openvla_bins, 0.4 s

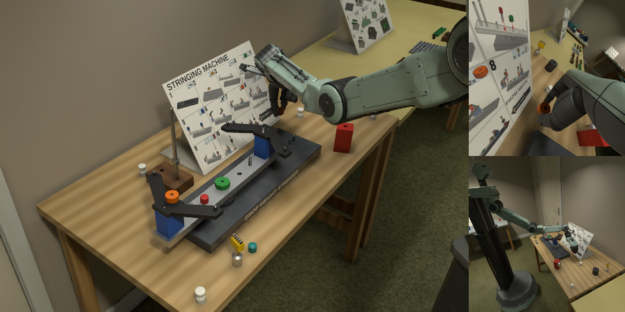R 155 -161 1577, -1 81 59, 59 -47 66, 15, tips 19 32 149, 21 78 151, 8 54 76, -13 52 67. Base. Camera 895, 1 -81 -59

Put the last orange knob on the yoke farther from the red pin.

128 105 111 128 128 128 1 128 128 128 128 128 128 128 128 128 128 128 128 128 128 128
